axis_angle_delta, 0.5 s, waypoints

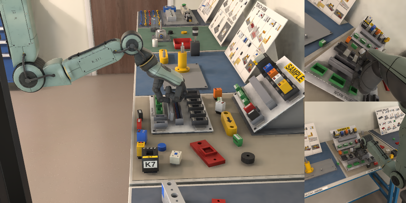R 526 103 31, 0 0 -100, 99 10 0, 0, tips 22 48 128, 24 72 130, 8 53 78, -13 49 70. Base. Camera 603 -1085 595, -11 90 -42, 99 11 -3

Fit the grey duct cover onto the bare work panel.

position: 0.0 0.0 2.0; rotation: -0.92 -0.20 0.35 0.2; thumb: 0.0 0.3 -0.2; index: 0.0 -0.3 -0.1; middle: 0.0 0.1 -0.2; ring: 0.0 0.3 -0.3
base: 0.0 0.0 0.0
